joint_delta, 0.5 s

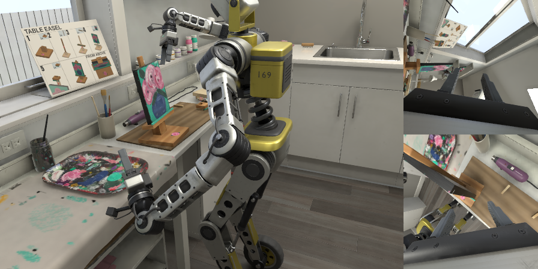R joints 91 48 -71 92 -69 92 0, 465 -171 324, -3 43 -90, 73 -61 -31, 75. L joints -47 48 18 74 15 96 -32, 236 472 176, 68 -51 52, -29 48 83, 50. Torso joints 411. Base. Camera -344 1146 617, 40 -82 -40, -91 -42 -4

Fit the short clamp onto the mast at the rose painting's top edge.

R459620431540500454788500 L497500502503501498500500 T499 B500500500
